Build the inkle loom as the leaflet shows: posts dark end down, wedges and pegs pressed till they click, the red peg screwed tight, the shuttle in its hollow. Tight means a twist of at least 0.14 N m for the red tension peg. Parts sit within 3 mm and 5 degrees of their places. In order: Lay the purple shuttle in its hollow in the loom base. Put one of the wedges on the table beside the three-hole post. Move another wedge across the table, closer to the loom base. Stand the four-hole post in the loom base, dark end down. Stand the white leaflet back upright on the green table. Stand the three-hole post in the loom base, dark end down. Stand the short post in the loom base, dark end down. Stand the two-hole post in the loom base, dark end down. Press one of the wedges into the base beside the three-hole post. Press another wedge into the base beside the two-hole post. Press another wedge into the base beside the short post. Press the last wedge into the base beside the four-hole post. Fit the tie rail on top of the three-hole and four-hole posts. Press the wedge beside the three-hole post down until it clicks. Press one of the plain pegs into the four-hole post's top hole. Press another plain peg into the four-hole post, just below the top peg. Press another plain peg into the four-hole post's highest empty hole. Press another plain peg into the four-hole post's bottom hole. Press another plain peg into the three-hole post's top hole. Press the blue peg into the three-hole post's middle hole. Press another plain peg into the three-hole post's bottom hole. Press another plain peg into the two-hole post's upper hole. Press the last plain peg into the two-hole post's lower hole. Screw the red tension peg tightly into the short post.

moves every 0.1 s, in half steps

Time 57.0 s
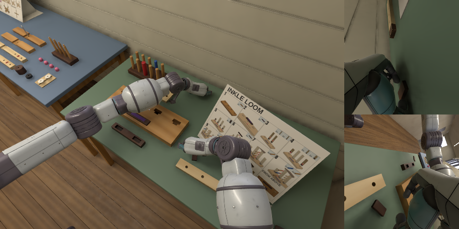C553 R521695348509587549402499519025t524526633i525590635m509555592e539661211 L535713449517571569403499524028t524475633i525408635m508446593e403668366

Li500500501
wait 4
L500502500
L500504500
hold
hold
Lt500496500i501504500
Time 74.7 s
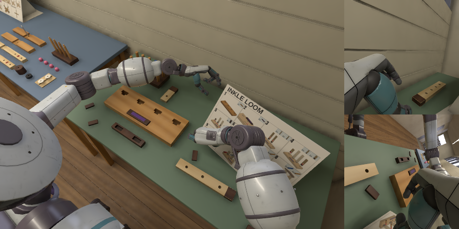C553 R532687355510587549402499521025t524526633i525590635m509555592e562654217 L550688428558566453420537453037t521482653i521402654m509446593e384669421

L571544467471476509500e554462497
L570546465471476509500e560460495
L568546466469476509500e563456491
L568544466469476509500e568458487
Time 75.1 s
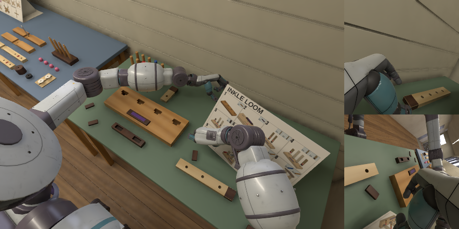C553 R532687355510587549402499521025t524526633i525590635m509555592e562654217 L564696421562559448427519435037t521482653i521402654m509446593e396662419

L567544468472478511500e570470480
L562540471476480509500e566488477
L551534477479484508500e553504476
L537526484485488506500e537514480
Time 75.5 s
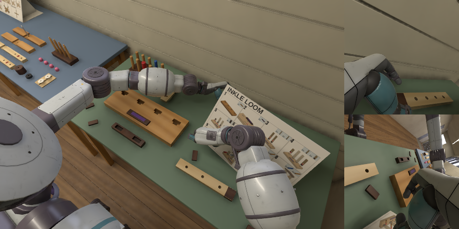C553 R532687355510587549402499521025t524526633i525590635m509555592e562654217 L576702415565554446434504425037t521482653i521402654m509446593e409659415

L526520488489490504500e526514484
L514510497
L506504498
hold
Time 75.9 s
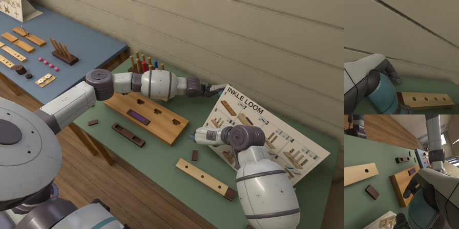C553 R532687355510587549402499521025t524526633i525590635m509555592e562654217 L579704414566553446437500422037t521482653i521402654m509446593e413661413

hold
L512504487
L526506473
L537508461
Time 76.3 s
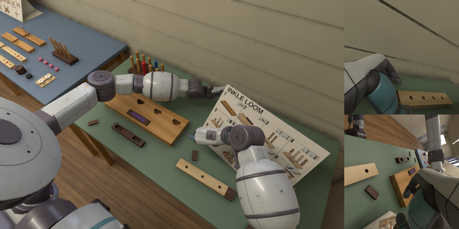C553 R532687355510587549402499521025t524526633i525590635m509555592e562654217 L582705410566553446437500422037t521482653i521402654m509446593e415662412

L539506462
L540508457e538510477
L537508463
L523504476500500500500
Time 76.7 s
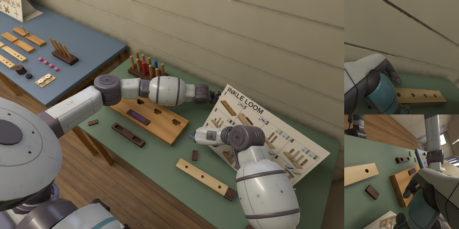C553 R532687355510587549402499521025t524526633i525590635m509555592e562654217 L589706403566553446437500423037t521482653i521402654m509446593e422664407

hold
hold
hold
hold
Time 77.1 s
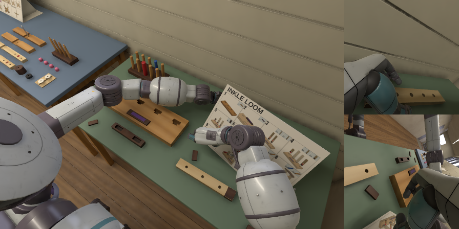C553 R532687355510587549402499521025t524526633i525590635m509555592e562654217 L589706402566553446437500423037t521482653i521402654m509446593e423664407

L502504499
L502508499499500498500
L502510499
L501510502
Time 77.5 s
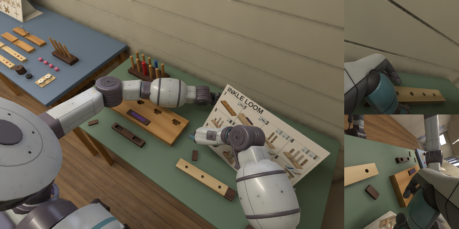C553 R532687355510587549402499521025t524526633i525590635m509555592e562654217 L590708402566552446437500423037t521482653i521402654m509446593e423665406

L500508500
L500508500
L500508500
L500510500
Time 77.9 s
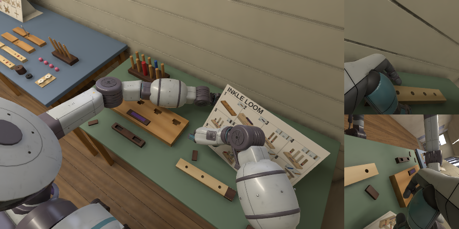C553 R532687355510587549402499521025t524526633i525590635m509555592e562654217 L590708402566552446437501423037t521482653i521402654m508446593e423666406

L500500500
hold
hold
hold
hold
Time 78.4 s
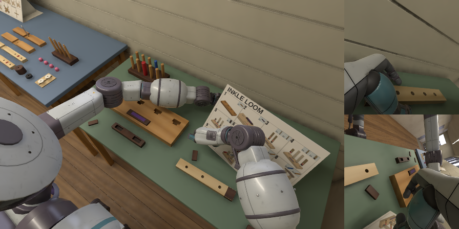C553 R532687355510587549402499521025t524526633i525590635m509555592e562654217 L590708402566552446437500423037t521482653i521402654m508446593e423666406

hold
hold
L500498500
Lm500499499
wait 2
Lt500498500i500502500m500500501
Lt500495500i500505500
hold
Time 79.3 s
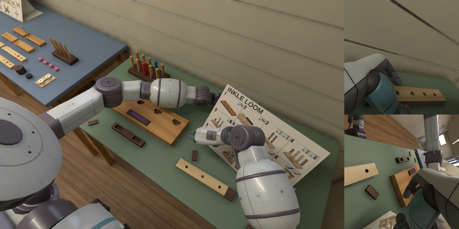C553 R532687355509587549402499521025t524526633i525590635m509555592e562654217 L590708402566552446437500423036t522480653i521404654m508445593e423666406

Lt500496500i500505500
Lt500497500i501505500
Lt500497500
Lt500497500i500499500
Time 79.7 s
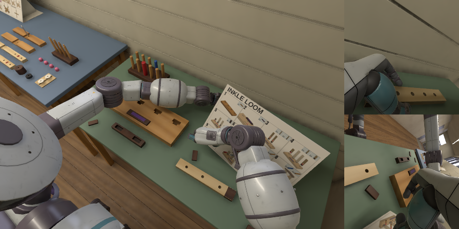C553 R532687355509587549402499521025t524526633i525590635m509555592e562654217 L590708402566552446437500423028t521476653i522409655m509445593e423666406

Lt500497500
Lt500496500
hold
Lt500496500
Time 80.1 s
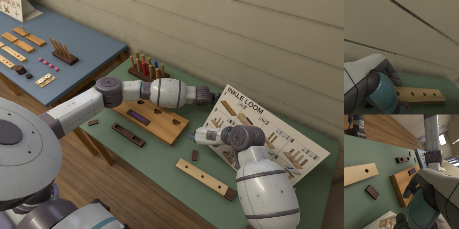C553 R532687355509587549402499521025t524526633i525590635m509555592e562654217 L590708402566552446437500423025t522472653i522407655m508445593e423666406

Lt500497500
Lt500497500
Lt500497500
Lt500496499i500506499m500500499
Lt501488497i502514498m500501496
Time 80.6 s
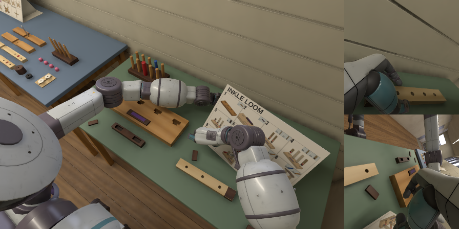C553 R532687355510587549402499521025t524526633i525590635m509555592e562654217 L590708402566552446437500423022t522468653i522407654m509445593e423666406

Lt502480494i503523495
Lt501478494i503523495m500500496
Lt501480494i503519495m500500496
Lm500500496
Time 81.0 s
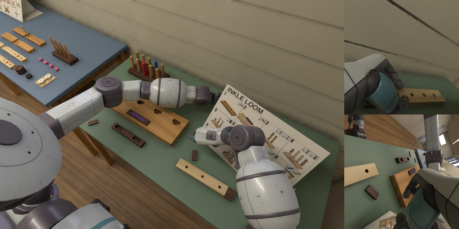C553 R532687355510587549402499521025t524526633i525590635m509555592e562654217 L590707402566552446437500423009t524460651i523417653m509446589e423666406

Lm500500496
Li502518495m500500496
Lm500500496
hold
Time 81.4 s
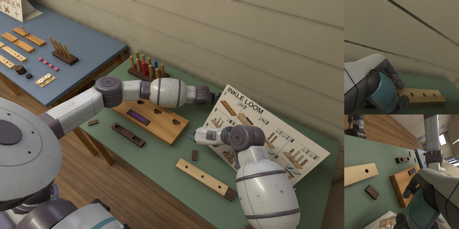C553 R532687355510587549402499521025t524526633i525590635m509555592e562654217 L590707402566552446437500423008t524460651i524417654m509446584e423666406

R495498493 L493502505m500500497
R485494482 L480494516
R472488466 L461482532m500499498
R458482452 L445466546500502500500e448466539
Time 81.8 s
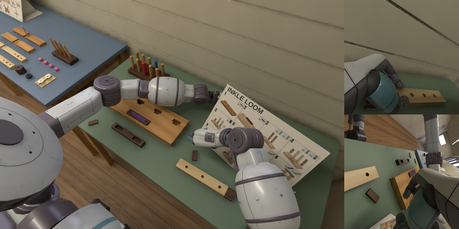C553 R529686351510587549402499521025t524526633i525590635m509555592e561653214 L586707405566552446437500422008t523460651i523418654m509445580e420665409

R451478437 L443440547498504501500t501485496i502515496m500499498
R448476430 L453414539497506503500t501483495i502518495m500499499
R452480430 L467398525498510505500
R460486438 L480388516498512507500t502483494
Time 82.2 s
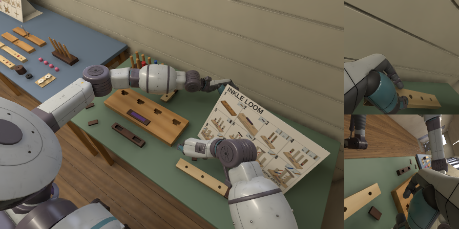C553 R519682338510587549402499522025t524526633i525590635m509555592e558647201 L577692413563553444434498425009t521460652i523418654m509444578e410655415

R469490452 L489386511496512508500e496450508
R478492465 L495384508495512508500e507450502
R488496479 L498384505496512508500e512452498
R495498491 L499386503496512508500e521454494
